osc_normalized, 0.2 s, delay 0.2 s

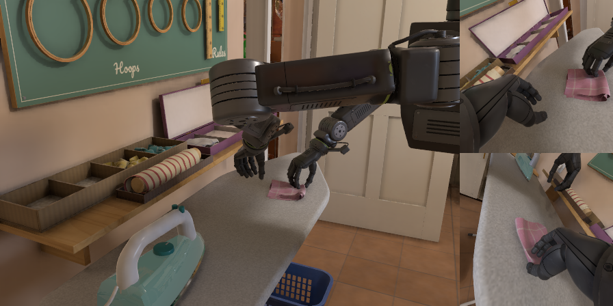R 422 -202 892, 5 7 -100, 59 81 8, 20, tips 13 25 103, 18 56 105, 3 58 105, -11 56 102, -23 58 92. L 480 1 986, -13 -22 -97, -87 50 0, 22, tips 12 -22 104, 18 -56 105, 3 -57 105, -11 -57 102, -23 -59 92. Base. Camera 37 911 1366, 48 -82 -30, -87 -50 0

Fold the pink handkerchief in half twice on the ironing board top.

[0.008, 0.012, -0.004, 0.000, 0.000, 0.000, 1.00, 0.004, 0.016, -0.007, 0.000, -0.022, -0.006, 0.000, -0.016, -0.002, 0.000, -0.012, 0.000, 0.000, -0.012, 0.000, -0.002, 0.000, 0.001, 0.000, 0.000, 0.000, 0.45, 0.000, 0.000, 0.000, 0.000, 0.000, 0.000, 0.000, 0.000, 0.000, 0.000, 0.000, 0.000, 0.000, 0.000, 0.000, 0.000, 0.000, 0.000]
